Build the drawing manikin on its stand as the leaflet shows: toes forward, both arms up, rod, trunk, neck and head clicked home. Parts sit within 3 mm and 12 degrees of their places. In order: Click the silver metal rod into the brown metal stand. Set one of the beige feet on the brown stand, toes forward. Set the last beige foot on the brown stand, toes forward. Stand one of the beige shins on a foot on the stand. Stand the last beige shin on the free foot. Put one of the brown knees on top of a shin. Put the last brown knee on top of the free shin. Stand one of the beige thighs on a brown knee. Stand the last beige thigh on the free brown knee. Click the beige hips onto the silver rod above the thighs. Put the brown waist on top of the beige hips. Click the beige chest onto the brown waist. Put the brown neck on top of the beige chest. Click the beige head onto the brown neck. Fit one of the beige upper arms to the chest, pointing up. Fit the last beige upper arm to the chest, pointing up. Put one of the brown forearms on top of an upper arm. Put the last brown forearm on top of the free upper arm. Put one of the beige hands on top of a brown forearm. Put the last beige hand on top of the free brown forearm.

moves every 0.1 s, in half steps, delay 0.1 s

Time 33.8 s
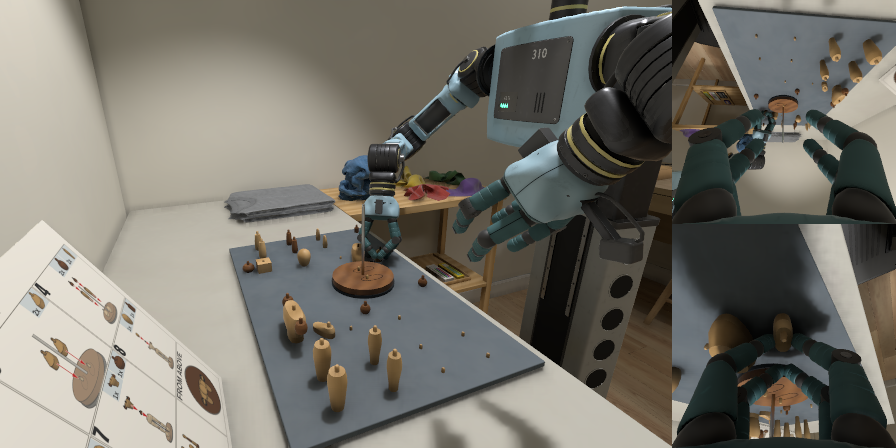C520 R522588443492594468597500476014t518484631i519514631m481507628r481492628e552535532 L543539349472575560409500458045t519530631i519469631m481469631r481530631e635489320

Rt500506498i500491497m500498499r500501499
Ri500490496m500497498r500503498
Rt500508497i500488495m500496498r500504498
Rt500504499i500494498m500499500r500502500
Rt500499500i500501500m500501501r500499501
Rt500497500i500503500m500504501r500496501
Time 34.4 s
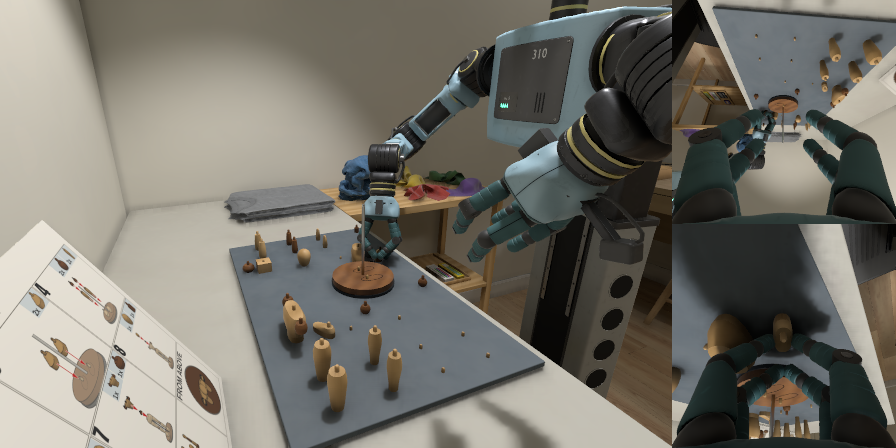C520 R522588443492594468597500476014t518484630i519514630m481507628r481493628e552535532 L543539349472575561409500458045t519530631i519469631m481469631r481530631e634489320

Rt500495500i500504500m500505500r500494500
Rt500493500i500507500m500511501r500489501
Rt500492501i500509501m500511502r500489502
Rt500492501i500509501m500510502r500491502
Ri500507501
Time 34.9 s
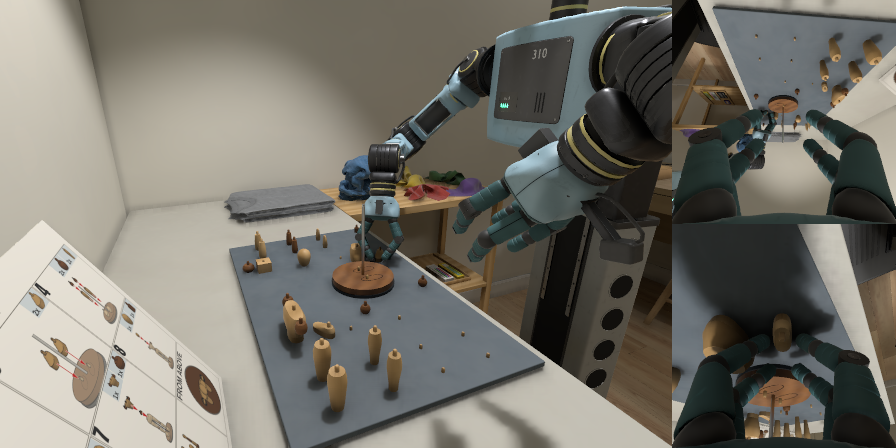C520 R522588443492594468597500476028t518477631i519521630m481518630r481482630e552535532 L543539349472575561409500458045t519530631i519469631m481469631r481530631e634489320

Rt501495501i500505501m500504501r500497501
Rr500498501
Rt501500500i500499500m500499500r500501500
Rt500505499i500492498m500493498r500507498
Rt500509498i500486496m500487496r500513496
Rt500510498i500485496m500487496r500513496
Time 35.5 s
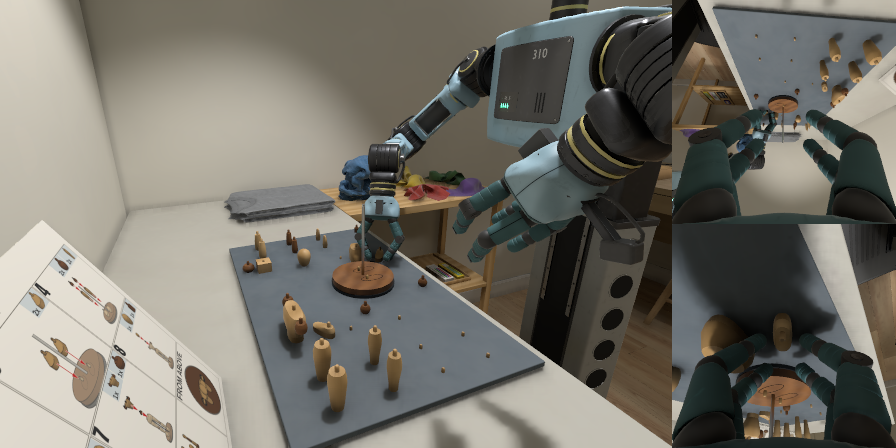C520 R522588443492594468597500476030t519476631i519522630m481519630r481481630e552535532 L543539349472575561409500458045t519530631i519469631m481469631r481530631e634489320

R502500502502500500500t500499501i500504502m500507502r500493502
R500490500508500499500t500495502i500509503
R500482498516500497500t500494502i500511503
R499476496523502494500i500505501
R499478496529502492500t500499500
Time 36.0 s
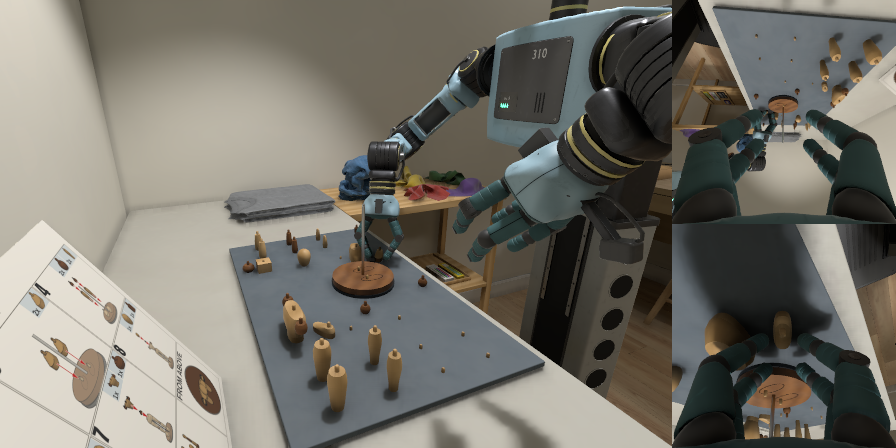C520 R522586443493596473597500476031t519476631i519523631m481522631r481478631e551535531 L543539349472575560409500458045t519530631i519469631m481469631r481530631e634489320

R500478498533502492500t500501500
R502480500533500492500
R502486502526500495500
hold
hold
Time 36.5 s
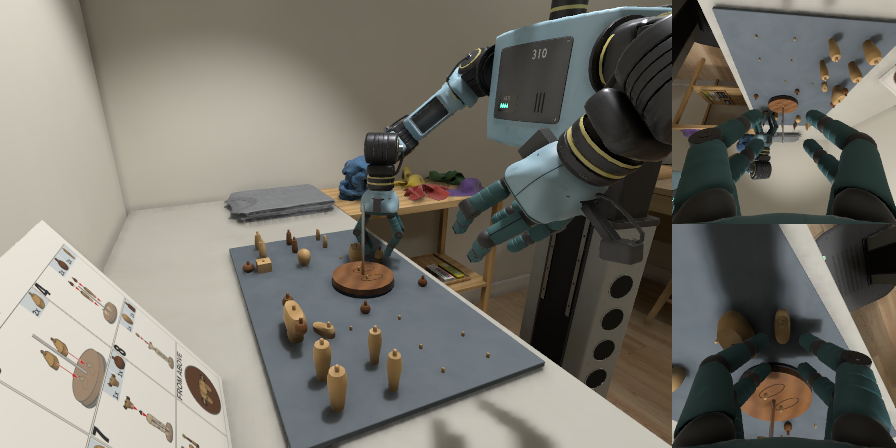C520 R522583443499600495597500475031t519477631i519524631m481523631r481477631e544534520 L543539349472575561409500458045t519530631i519469631m481469631r481530631e635489320

hold
hold
hold
R498516498
R497530494
R497538494
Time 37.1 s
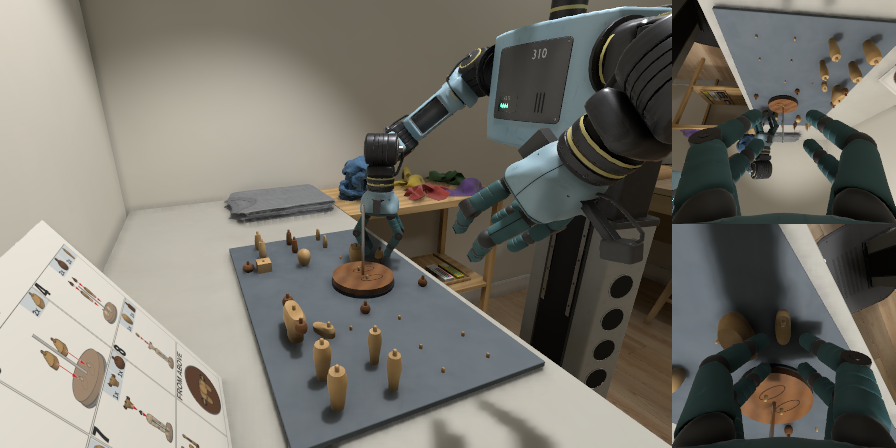C520 R522584442499600496597500475031t519477631i519524631m481523631r481477631e544534518 L543539349472575561409500458045t519530631i519469631m481469631r481530631e635489320

R499534494
R500522498
hold
hold
Ri500499500
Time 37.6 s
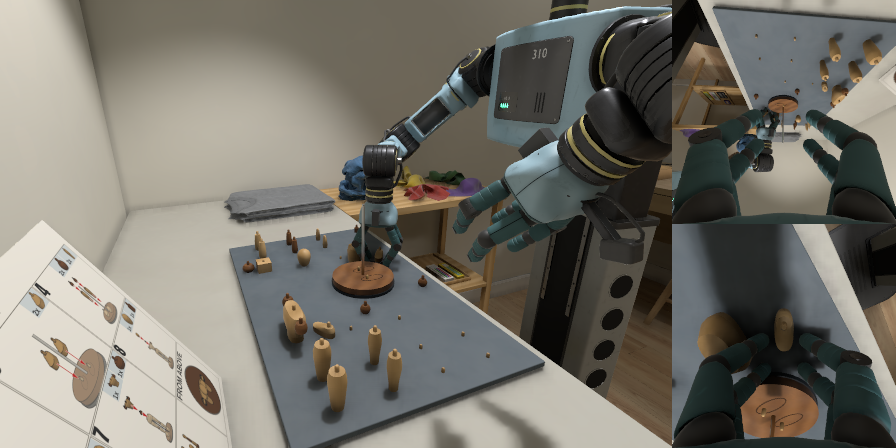C520 R521589441499600496597500475031t519477631i519524631m481523631r481477631e544535517 L543539349472575560409500458045t519530631i519469631m481469631r481530631e635489320

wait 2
Rt500506500i500488500m500489500r500511500
R500504502
Rt500506500i500494500m500494500r500506500
Rt500506500i500495500m500496500r500504500
Rt500503499i500496499m500496499r500504499
Rt500506497i500489496m500490496r500510496
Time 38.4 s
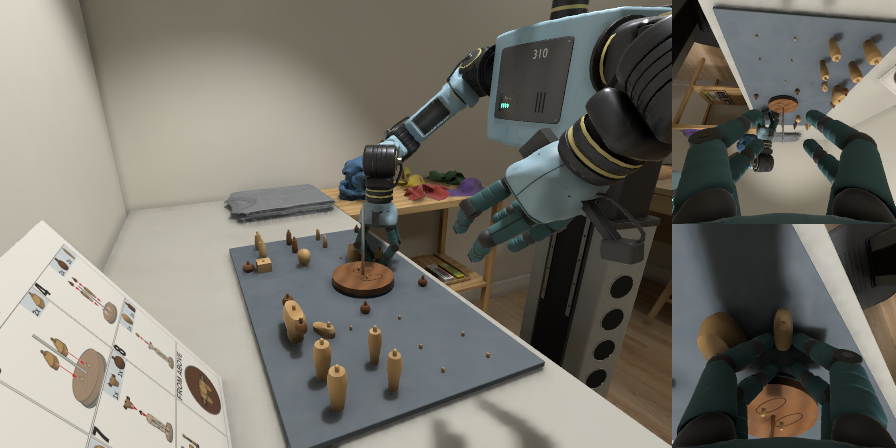C520 R521589441499600496597500475017t519483632i519516631m481514631r481486631e544535517 L543539349472575561409500458045t519530631i519469631m481469631r481530631e634489320

Rt500509496i500484494m500486494r500514494
Ri500483493m500488494r500513494
Ri500484494m500492496r500508496
hold
R501500504
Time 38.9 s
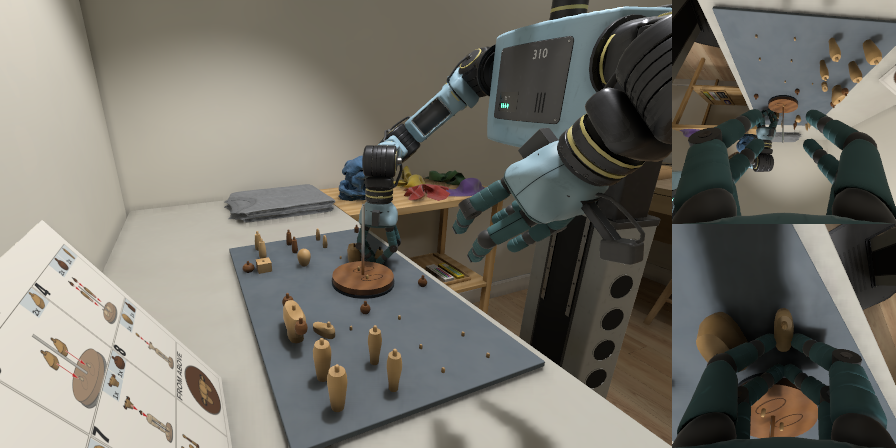C520 R521589441499600496597500475013t519485630i519514631m481506628r481494628e544535517 L543539349472575561409500458045t519530631i519469631m481469631r481530631e634489320

R502488502500498500500
R504474501500492500500
R513464493500478500500
R524462487500464500500
R533468482500456500500
R539472478500452500500
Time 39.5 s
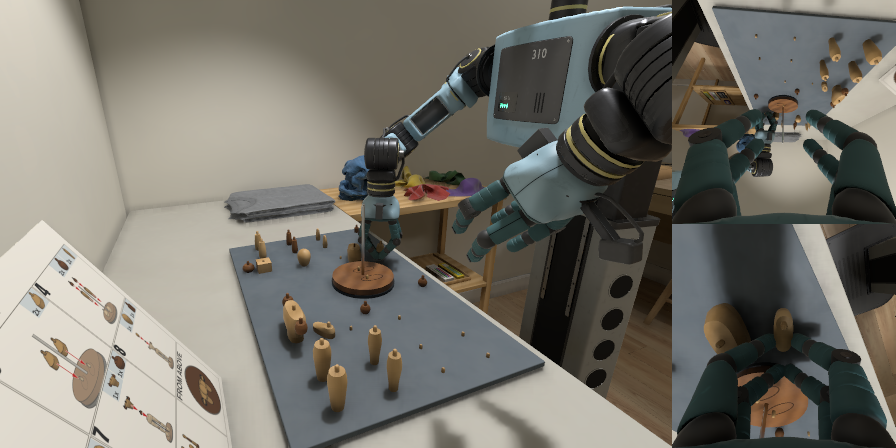C520 R523584440499600496599500485013t519485630i519514631m481506628r481494628e543534516 L543539349472575561409500458045t519530631i519469631m481469631r481530631e635489320

R542478476502452500500
R544480475502452500500
R544482475502452500500
R545482477500452500500
R545482477500452500500
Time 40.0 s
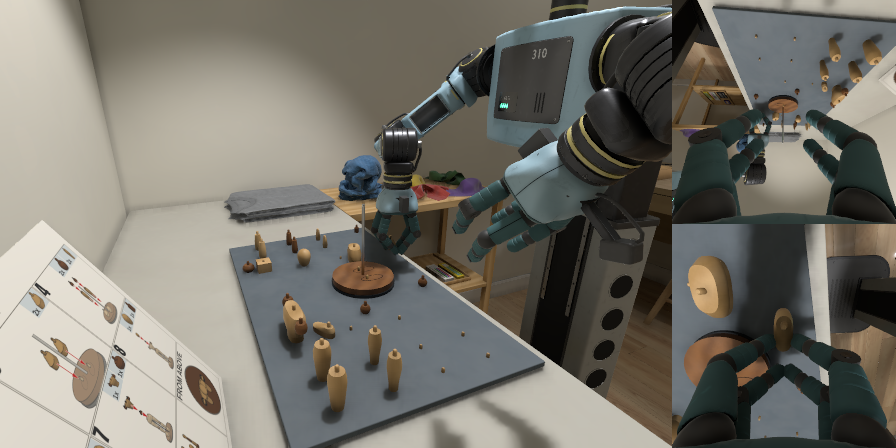C520 R531579435500600497598500520013t519485630i519514631m481506628r481494628e540532512 L543539349472575561409500458045t519530631i519469631m481469631r481530631e635489320

R543482478500452500500
R543482478502452500500
R541482478502452500500
R538480475502452500500
R531480472500452500500
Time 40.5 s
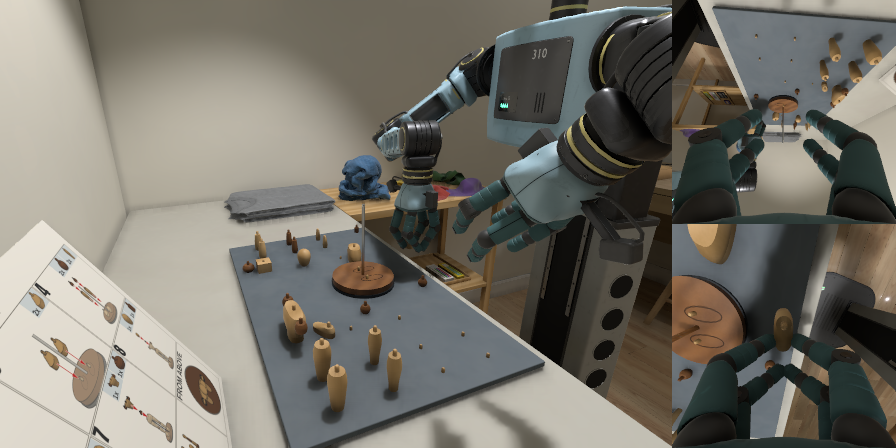C520 R540576429501600498584500554013t519485630i519514631m481506628r481494628e538531506 L543539349472575561409500458045t519530631i519469631m481469631r481530631e634489320

R521478470500452500500
R511478470500452500500
R495480472500452500500
R481482477500452500500
R470486481500452500500
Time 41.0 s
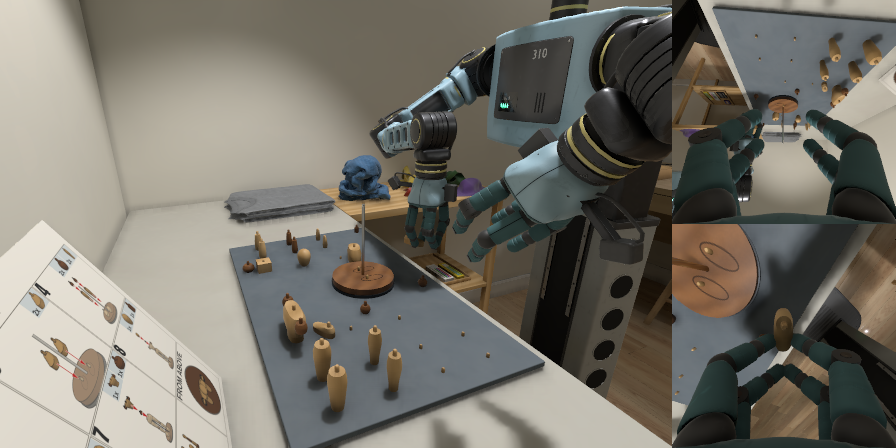C520 R544572423502600500560499580013t519485630i519514631m481506628r481494628e536527499 L543539349472575560409500458045t519530631i519469631m481469631r481530631e634489320

R465488486500452500500
R461490489498452502500
R462490491498452502500
R460492493498452502500
R460494493498454502500
